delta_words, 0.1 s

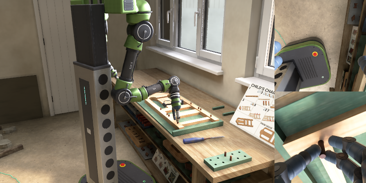R 231 710 1515, 9 99 11, -8 -11 99, 6, tips 0 -8 145, 12 20 147, -12 11 147. L -230 660 2079, -1 100 0, 95 1 31, 111, tips 0 65 146, 12 -63 147, -12 -63 147. Base. Camera 774, -1 32 95, 100 3 0

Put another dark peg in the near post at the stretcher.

R down 1 away 1 close 6t500506498i500501500m500493497 L right 0t500500500i500500500m500500500 B500500500
